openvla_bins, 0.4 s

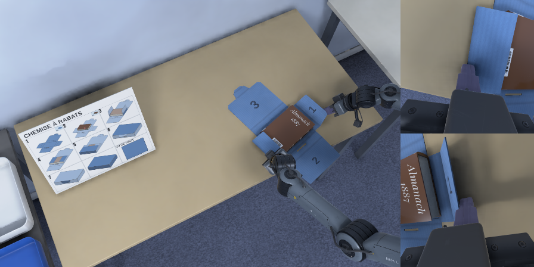R 518 -90 1689, -49 22 85, 72 -44 53, 0. L 281 100 1607, -4 -4 100, 72 -69 0, 0. Base. Camera 1520, 0 -43 -90

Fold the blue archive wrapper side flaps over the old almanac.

114 130 125 138 134 126 0 132 113 131 120 119 132 0 128 128 128
